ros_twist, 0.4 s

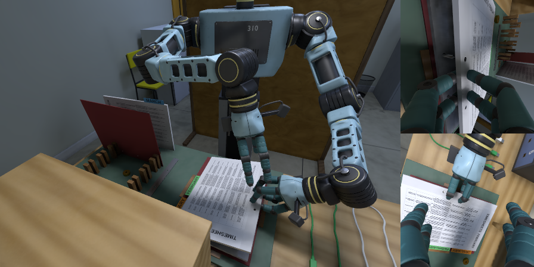R 538 69 196, 20 25 -95, 96 15 24, 112, tips 18 -66 131, 19 66 131, -19 66 131, -19 -66 131. L 529 93 61, -16 -80 -58, -12 -57 81, 0, tips 19 6 129, 19 -10 132, -19 -10 133, -19 6 129. Base. Camera 889 37 519, -79 -21 -57, -23 97 -5

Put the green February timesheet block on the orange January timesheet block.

right_twist: {linear: {x: 0.000, y: -0.001, z: 0.000}, angular: {x: 0.00, y: 0.00, z: 0.00}}
right_gripper: {position: 0.112}
right_thumb: {thumb_x: 0.000, thumb_y: 0.000, thumb_z: 0.000}
right_index: {index_x: 0.000, index_y: 0.000, index_z: 0.000}
right_middle: {middle_x: 0.000, middle_y: 0.000, middle_z: 0.000}
right_ring: {ring_x: 0.000, ring_y: 0.000, ring_z: 0.000}
left_twist: {linear: {x: 0.005, y: 0.007, z: -0.008}, angular: {x: -0.01, y: 0.00, z: -0.03}}
left_gripper: {position: 0.000}
left_thumb: {thumb_x: 0.000, thumb_y: 0.000, thumb_z: 0.000}
left_index: {index_x: 0.000, index_y: 0.000, index_z: -0.002}
left_middle: {middle_x: 0.000, middle_y: 0.001, middle_z: -0.002}
left_ring: {ring_x: 0.000, ring_y: 0.002, ring_z: 0.002}
cmd_vel: {linear: {x: 0.000, y: 0.000}, angular: {z: 0.000}}
